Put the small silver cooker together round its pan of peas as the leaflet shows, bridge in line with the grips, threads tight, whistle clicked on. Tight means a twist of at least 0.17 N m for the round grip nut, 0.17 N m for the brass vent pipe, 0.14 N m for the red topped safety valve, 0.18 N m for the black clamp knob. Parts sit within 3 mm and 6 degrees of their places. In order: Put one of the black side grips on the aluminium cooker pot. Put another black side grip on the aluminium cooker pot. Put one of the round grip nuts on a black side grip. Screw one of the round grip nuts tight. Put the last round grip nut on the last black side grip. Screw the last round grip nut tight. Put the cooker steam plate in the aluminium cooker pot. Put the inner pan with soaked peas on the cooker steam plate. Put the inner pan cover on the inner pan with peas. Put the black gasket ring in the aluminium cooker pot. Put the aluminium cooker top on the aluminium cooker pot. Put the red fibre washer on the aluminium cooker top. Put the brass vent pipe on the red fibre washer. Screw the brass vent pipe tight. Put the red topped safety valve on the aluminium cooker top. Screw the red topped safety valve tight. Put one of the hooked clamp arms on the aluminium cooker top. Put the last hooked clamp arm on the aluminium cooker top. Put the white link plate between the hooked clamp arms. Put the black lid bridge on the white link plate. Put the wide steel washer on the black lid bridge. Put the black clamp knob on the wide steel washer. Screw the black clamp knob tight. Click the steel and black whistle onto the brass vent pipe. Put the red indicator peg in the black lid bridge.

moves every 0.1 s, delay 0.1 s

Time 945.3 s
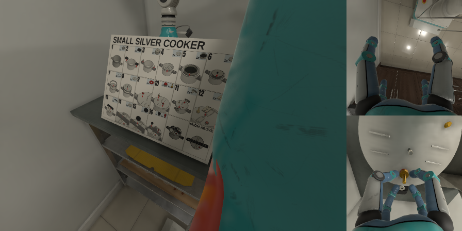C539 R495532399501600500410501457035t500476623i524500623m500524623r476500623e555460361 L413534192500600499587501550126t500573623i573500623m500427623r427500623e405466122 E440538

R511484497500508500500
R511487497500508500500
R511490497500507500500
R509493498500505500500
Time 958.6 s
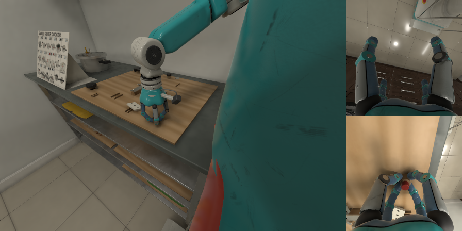C538 R479570335501600499402501479016t500485624i518500623m500514623r487500623e537483365 L409538195500600499587501550126t500573623i573500623m500427623r427500623e401469125 E440538

R501491499i484500492m501485492
R500488499m501485492
R500484499m501484492
R501482499m501484492
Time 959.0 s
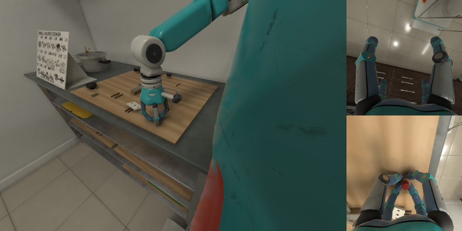C538 R480569334502600499402501479016t500486624i518500623m500514623r487500623e537482364 L409538195500600499587501550126t500573623i573500623m500427623r427500623e402469125 E440538

R501480500m501484492
Rm501484491
Rm502484491
Rm502484491
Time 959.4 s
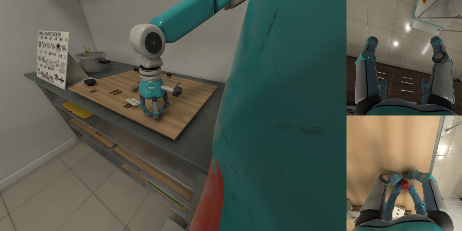C538 R480564335501600499402501479016t500486624i518500623m500514624r488500623e538480365 L409538195500600499587501550126t500573623i573500623m500427623r427500623e402469125 E440538

Rm502484491
Rm502484491
Rm502484491r512500493
Rm502484491
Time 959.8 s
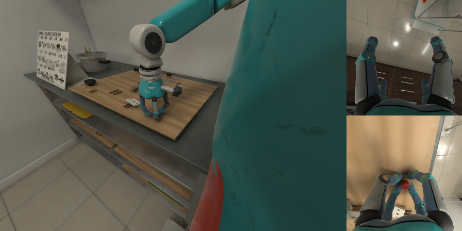C538 R480564335501600499402501479016t500486624i518500623m500514624r488500623e538480365 L409538195500600499587501550126t500573623i573500623m500427623r427500623e402469125 E440538

R501495498m502484491
Rm502484491
R500496498m502484491
R500497499m502484491
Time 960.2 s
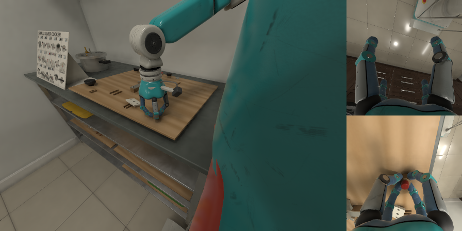C538 R480564335501600500402501479016t500486624i518500623m500514624r488500623e538480365 L409538195500600499587501550126t500573623i573500623m500427623r427500623e402469125 E440538

R500497499m503484491
R500498499t501511494m503484491
R500498499t501511494m503484491
R500498499t501511494m503484491
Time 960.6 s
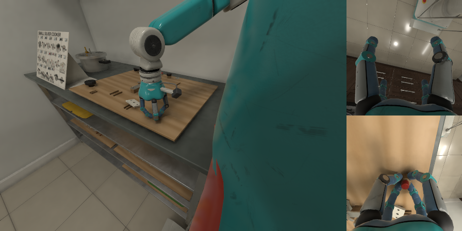C538 R480566335501600499402501479015t500486624i518500623m500514624r488500622e538481365 L409538195500600499587501550126t500573623i573500623m500427623r427500623e402469125 E440538

R500498499t501511494i483500491m503484491
R500498500t501511494m503484491r511500494
R500498500t501511494m503484491
R501498499t501511494i484500492m503484491
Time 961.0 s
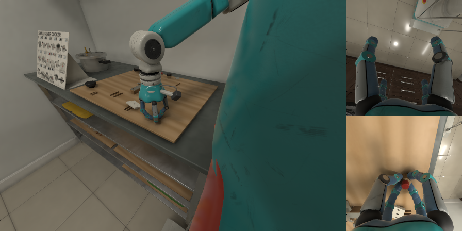C538 R479567334501600499402501479015t500486624i518500623m500514624r488500622e537482365 L409538195500600499587501550126t500573623i573500623m500427623r427500623e402469125 E440538

R501498499t501511494m503484491
R501497499t501511494i483500491m503484491
R501496499t501511494i482500491m503484491
R501496500t501511494m503484491
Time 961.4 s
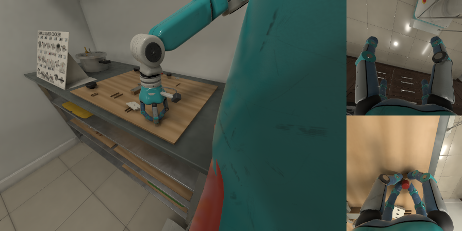C538 R479569334501600499402501479015t500486624i518500623m500514624r488500622e537483364 L409538195500600499587501550126t500573623i573500623m500427623r427500623e402469125 E440538

R501497500m503484491
R501497499t501511495i483500491m503484491
R501496499t501511495m503484491r510500495
R501497499t501511495i482500491m504484491
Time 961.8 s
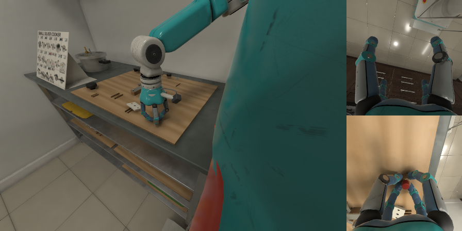C538 R480570335501600500402501479015t500486624i519500623m500514623r488500622e537483364 L409538195500600499587501550126t500573623i573500623m500427623r427500623e402469125 E440538

Rt501511494i482500490m504484491
Rt501511494m504484491
Rt501511494i482500491m504484491
Rt501511494i483500491m504484491
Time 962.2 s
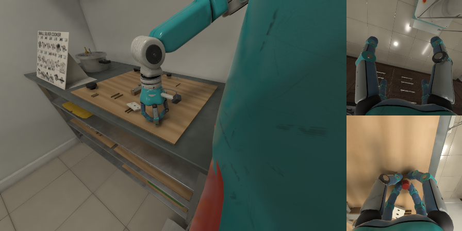C538 R480570335501600500402501479015t500486624i518500623m500514623r488500622e537483365 L409538195500600499587501550126t500573623i573500623m500427623r427500623e402469125 E440538

Rt501511494m504484491
Rt501511494m504484491r509500495
Rt501511494m504484491
Rt501511495m504484491
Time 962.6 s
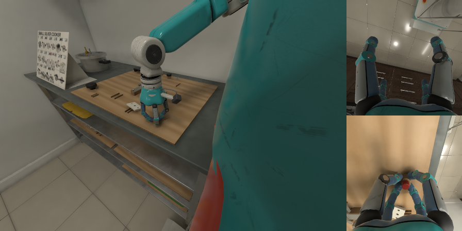C538 R480570335501600500402501479015t500486623i518500623m500514623r488500622e537483365 L409538195500600499587501550126t500573623i573500623m500427623r427500623e402469125 E440538

Rt501511495m504484491
Rt501511495m504484491
Rt501511494m504484491r509500496
Rt501511494m504484491
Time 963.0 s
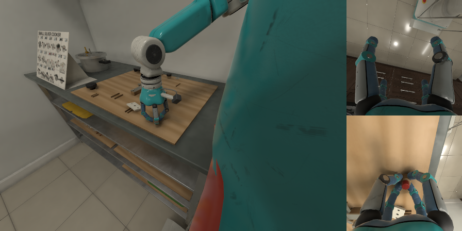C538 R480570334501600500402501479015t500486624i518500623m500514623r488500622e537483365 L409538195500600499587501550126t500573623i573500623m500427623r427500623e402469125 E440538

Rt501511494m504484491
Rt501511495m504484491
Rt501510495m504484491
Rt501510495m504484491r508500496
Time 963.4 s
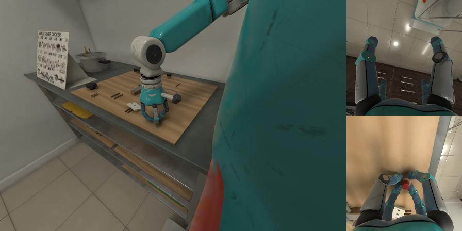C538 R480570334501600500402501479015t500486624i518500623m500514623r488500623e537483365 L409538195500600499587501550126t500573623i573500623m500427623r427500623e402469125 E440538

Rt501511495m504484491
Rt501511495m505484491
Rt501511495m505484491
Rt501511494m505484491
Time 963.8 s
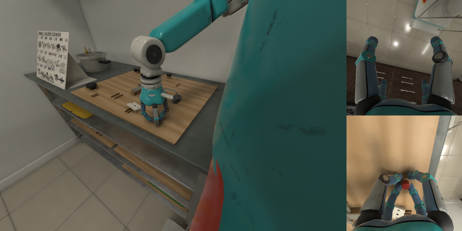C538 R480570334501600500402501479015t500486624i518500623m500514623r488500623e537483365 L409538195500600499587501550126t500573623i573500623m500427623r427500623e402469125 E440538

Rt501511494m505484491
R501495499t501511494m505484491
Rt501510494m505484491
Rt501510494i482500490m505484490
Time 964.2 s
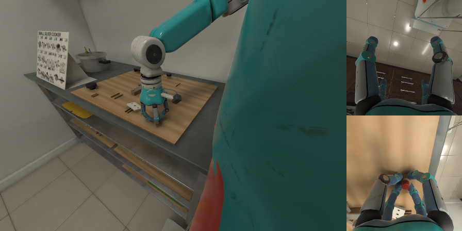C538 R480570334501600500402501479015t500486624i518500623m500514623r488500623e537483365 L409538195500600499587501550126t500573623i573500623m500427623r427500623e402469125 E440538

Rt501510494m505483490
Rt501510495m505484491
Rt501511495m505484491
Rt501511495m505484491r507500497
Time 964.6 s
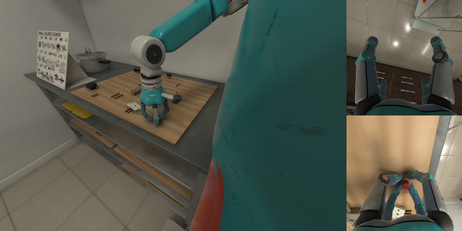C538 R480570334501600500402501479015t500486623i518500623m500514623r488500623e537483364 L409538195500600499587501550126t500573623i573500623m500427623r427500623e402469125 E440538

Rt501511495m505484491
R501498499t501508496i487500493m503488493r506500497
Rt500503499i495500498m501496498r502500499
Rt500499500i501500500m500501500r499500500
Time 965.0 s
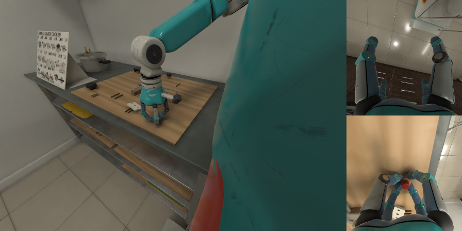C538 R480570334501600500402501479015t500486624i518500623m500514623r487500623e537483364 L409538195500600499587501550126t500573623i573500623m500427623r427500623e402469125 E440538

Rt500498500i502500500m500502500r498500500
Rt500497500i503500500m500503500r497500500
Rt500496500i504500500m500504500r496500500
Rt500491499i506500500m500507500r491500500
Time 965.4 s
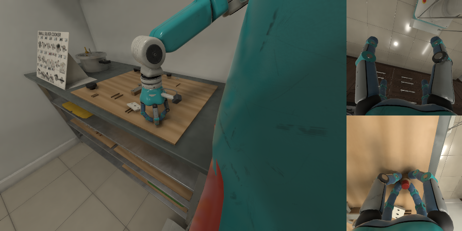C538 R480570334501600500402501479020t500483624i521500623m500517623r485500623e537483365 L409538195500600499587501550126t500573623i573500623m500427623r427500623e402469125 E440538

Rt500493499i503500500
Rt500496499i501500500
Ri499500500
hold
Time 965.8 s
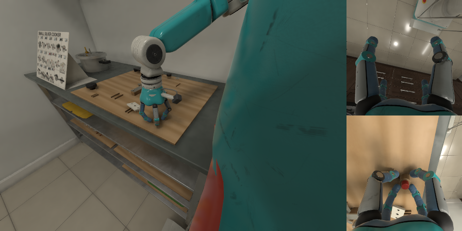C538 R480570334501600499402501479034t500476623i525500623m500523623r478500623e537483365 L409538195500600499587501550126t500573623i573500623m500427623r427500623e402469125 E440538

hold
R500499500
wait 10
R501488500
R502477501
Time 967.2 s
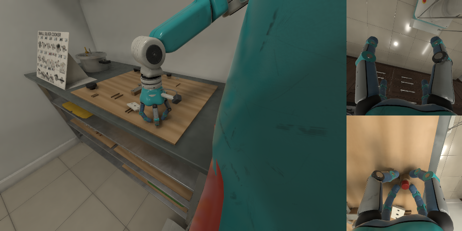C538 R480569334501600499402501479035t500476623i524500623m500524623r476500623e538482365 L409538195500600499587501550126t500573623i573500623m500427623r427500623e401469125 E440538

R505467508
R510462517
R516465526
R522472532
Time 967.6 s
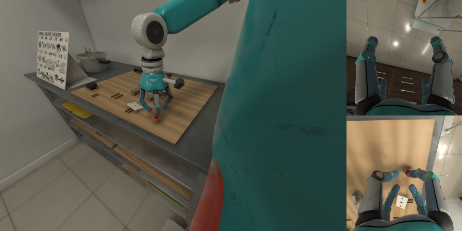C538 R482557338501600500402501479035t500476623i524500623m500524623r476500623e543474365 L409538195500600499587501550126t500573623i573500623m500427623r427500623e402469125 E440538

R523474537
R523476539
R524480539
R526484540
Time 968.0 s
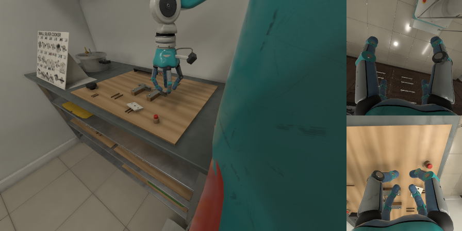C538 R491546354501600499402501479035t500476623i524500623m500524623r476500623e557463362 L409538195500600499587501550126t500573623i573500623m500427623r427500623e401469125 E440538

R527490542
R527494542
R527497543
R527498542
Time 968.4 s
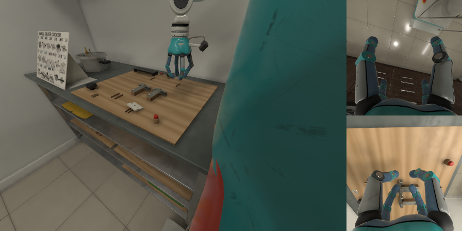C538 R503542372501600499402501479035t500476623i524500623m500524623r476500623e567456358 L409538195500600499587501550126t500573623i573500623m500427623r427500623e401469125 E440538

R528498541
R528497540
R528496539
R529496539
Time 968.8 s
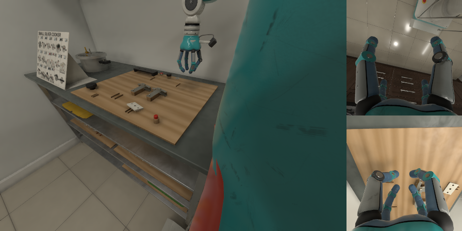C538 R515542390501600499402501479035t500476623i524500623m500524623r476500623e570455357 L409538195500600499587501550126t500573623i573500623m500427623r427500623e401469125 E440538

R529497540
R527498540
R522498533
R517499523
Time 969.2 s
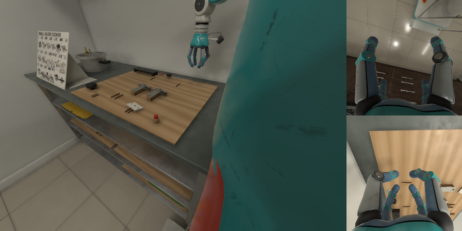C538 R527541407501600499402501479035t500476623i524500623m500524623r476500623e569456357 L409538195500600499587501550126t500573623i573500623m500427623r427500623e401469125 E440538

R510499511
hold
hold
R500498500500500501500
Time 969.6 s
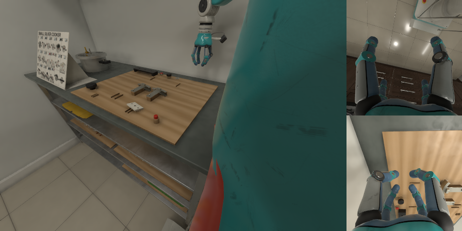C538 R531541413501600499402501479035t500476623i524500623m500524623r476500623e568458358 L409538195500600499587501550126t500573623i573500623m500427623r427500623e401469125 E440538

hold
R501498500500500500500
hold
B506500500
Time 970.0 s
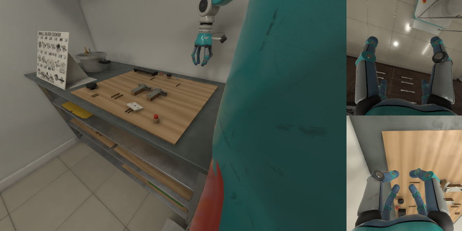C538 R532541414500600499402500479035t500476623i524500623m500524623r476500623e568458358 L409538195500600499587501550126t500573623i573500623m500427623r427500623e401469125 E440538

B517500499
B529500497
B540499493
B549499491
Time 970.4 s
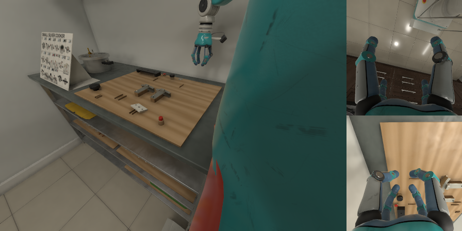C538 R531540412500600499403500478035t500476623i524500623m500524623r476500623e566457359 L411536193499600500586501551126t500573623i573500623m500427623r427500623e402468124 E440538

B556498489
B561498489
B564497491
B564497492
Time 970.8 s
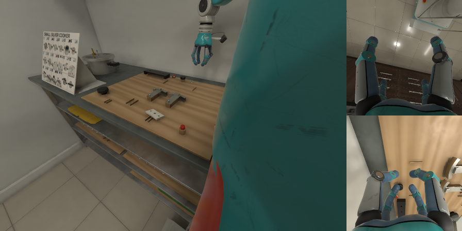C537 R534537413501600499402500479035t500476623i524500623m500524623r476500623e570454358 L411534196499600499587501549126t500573623i573500623m500427623r427500623e402465126 E440538

B562497495
B557497499
B550497501
B541497503
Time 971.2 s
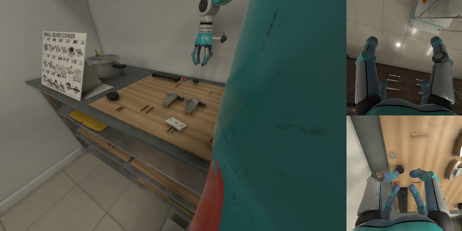C538 R533538413501600499402501478035t500476623i524500623m500524623r476500623e570456357 L411535194500600499586501550126t500573623i573500623m500427623r427500623e404466124 E440538

B530497505
B518497507
hold
hold
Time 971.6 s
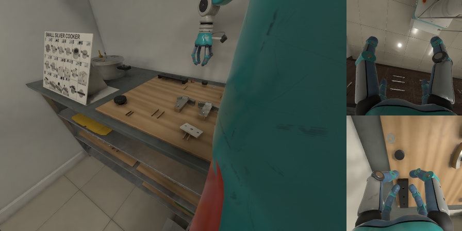C538 R533538412501600499402501479035t500476623i524500623m500524623r476500623e570455356 L411535193500600499586501550126t500573623i573500623m500427623r427500623e404466123 E440538

hold
hold
hold
B500500500
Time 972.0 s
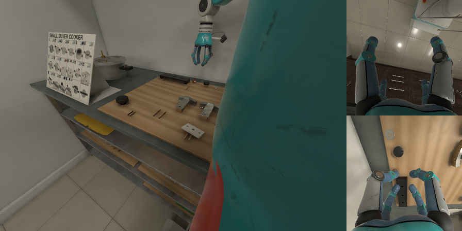C538 R533538412501600499402500479035t500476623i524500623m500524623r476500623e570455356 L411534193499600499586501550126t500573623i573500623m500427623r427500623e404466123 E440538

hold
hold
hold
R502498500
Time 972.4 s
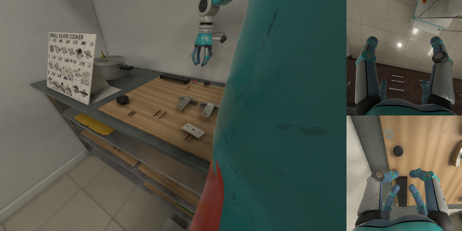C538 R533538412501600499402500479035t500476623i524500623m500524623r476500623e570455356 L412535193500600499586501550126t500573623i573500623m500427623r427500623e404466123 E440538

R502499501t500501500
R501504505
R499509510500499500500
R499514517
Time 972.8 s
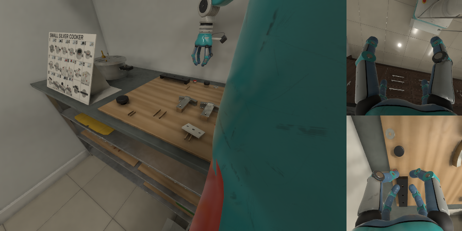C538 R534539413501600499402500479034t500477623i524500623m500524623r476500623e570456357 L412535193500600499586501550126t500573623i573500623m500427623r427500623e404466123 E440538

R499518521500498500500
R499520522
R499520520501499500500
R498523515501499499500
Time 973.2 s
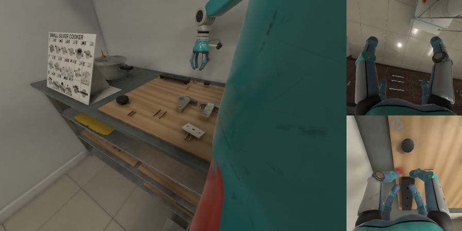C538 R533547421501600499403500476034t500477623i524500623m500524623r476500623e562466360 L412535193500600499586501550126t500573623i573500623m500427623r427500623e404466123 E440538

R497524511
R498520507
R499513503
R500506501
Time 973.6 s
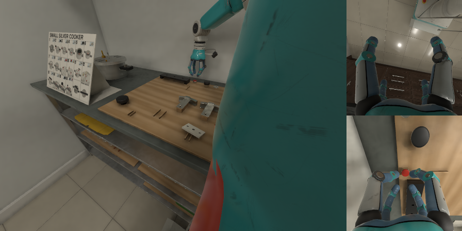C538 R532557426501600499403501476034t500477623i524500623m500524623r476500623e553477362 L412535193500600499586501550126t500573623i573500623m500427623r427500623e404466123 E440538

hold
hold
hold
hold
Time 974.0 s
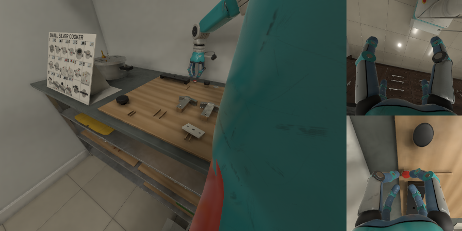C538 R532559427501600499403501476034t500477623i524500623m500524623r476500623e552479362 L412535193500600499586501550126t500573623i573500623m500427623r427500623e404466123 E440538

hold
R501499499500498500500
R500501499500496501500
R500501498500495501500
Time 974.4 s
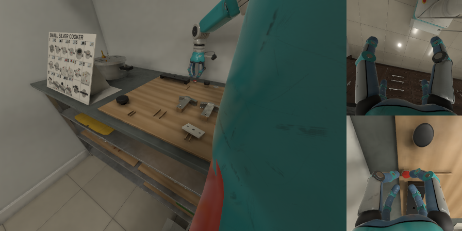C538 R532559427501600500404501474034t500477623i524500623m500524623r476500623e552479362 L412535193500600499586501550126t500573623i573500623m500427623r427500623e404466123 E440538

R499502498500494500500
R499503498500492500500
R499504498500491500500
R500504499500492500500
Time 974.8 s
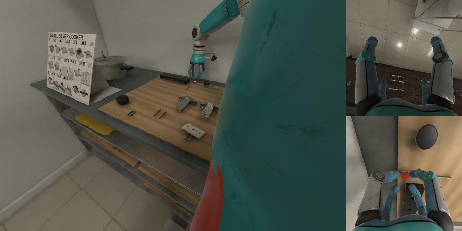C538 R531561426501600500406501465034t500477623i524500623m500524623r476500623e552480362 L412535193500600499586501550126t500573623i573500623m500427623r427500623e404466123 E440538

R500504499500493500500
R500504499500495500500
R500504499
R500503499
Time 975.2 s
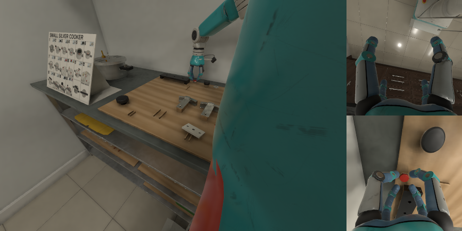C538 R531563425501600500410501456034t500477623i524500623m500524623r476500623e552482362 L412535193500600499586501550126t500573623i573500623m500427623r427500623e404466123 E440538

R500503500
R500504500
R500504499
R500503499
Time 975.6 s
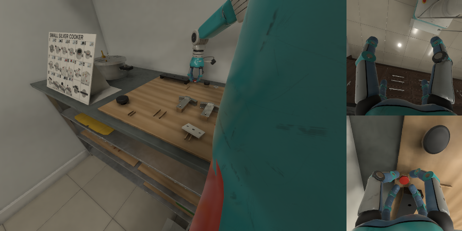C538 R531566425501600500410501456034t500477623i524500623m500524623r476500623e551483362 L412535193500600499586501550126t500573623i573500623m500427623r427500623e404466123 E440538

R501501500
hold
R500498500
R499498499
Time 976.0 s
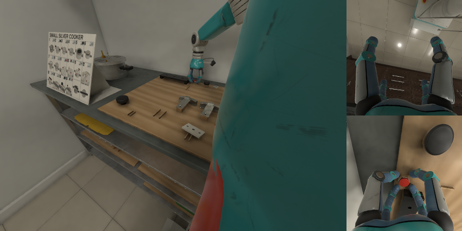C538 R531567425501600500410501456034t500477623i524500623m500524623r476500623e550485362 L412535193500600499586501550126t500573623i573500623m500427623r427500623e404466123 E440538

hold
hold
R501499500
hold
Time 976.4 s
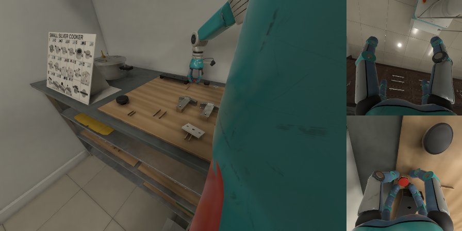C538 R531567425501600500410501456034t500477623i524500623m500524623r476500623e550485362 L412535193500600499586501550126t500573623i573500623m500427623r427500623e404466123 E440538

hold
R500499500
hold
hold
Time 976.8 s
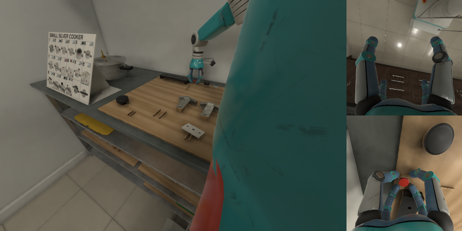C538 R531567425501600500410501456034t500477623i524500623m500524623r476500623e550485362 L412535193500600499586501550126t500573623i573500623m500427623r427500623e404466123 E440538

hold
Rt500504500i495500500m500494500r505500500
hold
Rt500504500i494500500m500494500
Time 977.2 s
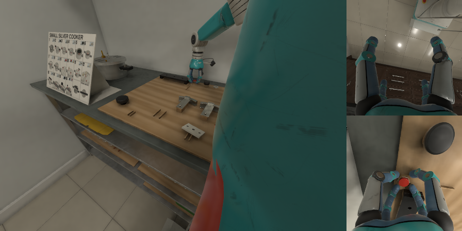C538 R531567425501600500410501456032t500478623i523500623m500523624r477500623e550485362 L412535193500600499586501550126t500573623i573500623m500427623r427500623e404466123 E440538

Rt500505500i494500500m500494500r505500500
Ri494500500m500494500r505500500
Rt500501500i498500499m500498499r501500500
Rt500504498i493500496m500492496r506500497
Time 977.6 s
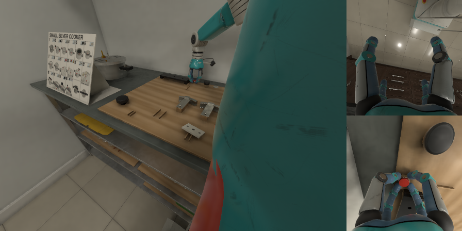C538 R531567425501600500410501456023t500482624i518500624m500518624r481500624e550485362 L412535193500600499586501550126t500573623i573500623m500427623r427500623e404466123 E440538

Rt500508496i487500494m500487493r512500494
Rt500511494i484500492m500483491r516500492
Rm500484492r515500493
Ri486500493r514500493
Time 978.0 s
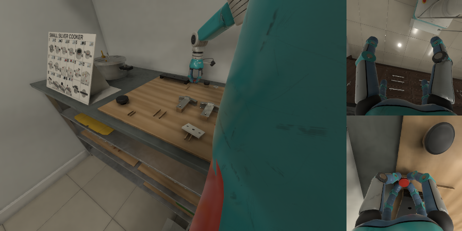C538 R531567425501600500410501456021t500483623i516500623m500516623r483500623e550485362 L412535193500600499586501550126t500573623i573500623m500427623r427500623e404466123 E440538

Rt500509496
hold
hold
hold
